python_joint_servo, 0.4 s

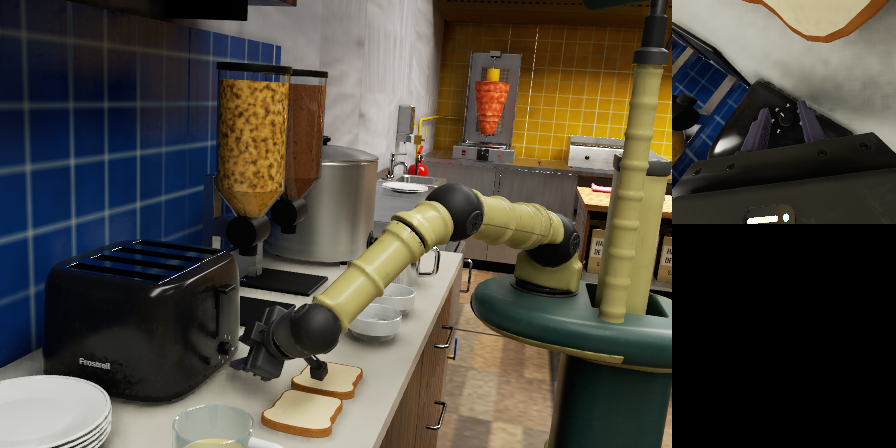R joints -64 71 -13 58 -55 68 68, 563 441 38, 73 -48 -48, 0 70 -71, 38. Torso joints 682. Camera 125 1449 500, 26 -94 -20, -96 -28 6
arm.servo_j([-1.113, 1.233, -0.223, 1.019, -0.953, 1.190, 1.188])
arm.gripper.move(0.038)
torso.move(0.682)

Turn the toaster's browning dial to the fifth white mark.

arm.servo_j([-1.089, 1.258, -0.222, 0.957, -0.949, 1.197, 1.149])
arm.gripper.move(0.035)
